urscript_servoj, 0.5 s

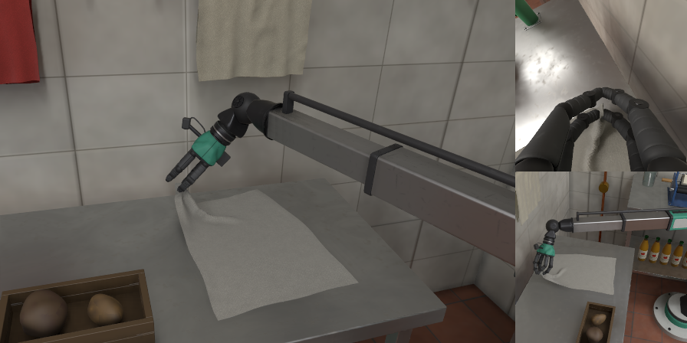R joints -23 250 250 38 -71 41, 976 539 797, 9 66 -75, 92 -34 -20, 0, tips 18 -3 147, 18 6 148, -18 5 146, -18 -9 146. Torso joints 651. Camera -31 702 1350, 84 -31 -46, -32 -95 5
servoj([-0.3944, 0.250, 0.250, 0.6569, -1.2313, 0.7080])
rq_move(255)
set_thumb([0.018, -0.003, 0.147])
set_index([0.018, 0.006, 0.148])
set_middle([-0.018, 0.005, 0.146])
set_ring([-0.018, -0.009, 0.146])
set_torso([0.651])

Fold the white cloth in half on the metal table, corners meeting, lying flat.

servoj([-0.2622, 0.251, 0.251, 0.9311, -1.3965, 0.3652])
set_thumb([0.018, 0.026, 0.128])
set_index([0.018, -0.037, 0.117])
set_middle([-0.018, -0.032, 0.119])
set_ring([-0.018, 0.028, 0.122])
